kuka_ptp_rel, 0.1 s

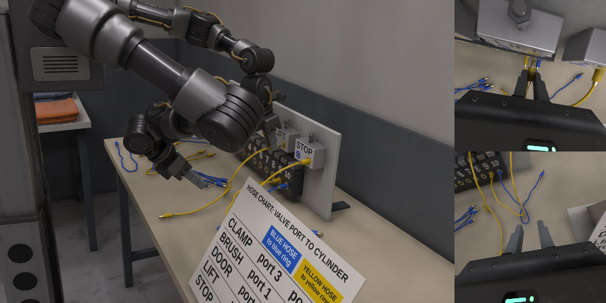R joints 61 30 -124 136 -39 -98 150, 349 -165 196, 69 13 -71, 18 -98 0, 30. L joints 77 0 -102 61 -67 -25 160, 632 46 196, 34 6 -94, 17 -98 0, 14. Torso joints 943. Base. Camera 155 -1164 687, 24 90 -37, 97 -25 3

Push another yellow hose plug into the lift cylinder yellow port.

L: PTP_REL {A1 0.06, A2 -0.09, A3 -0.03, A4 -0.77, A5 0.26, A6 0.35, A7 -0.66}
L: GRIP(0.3)
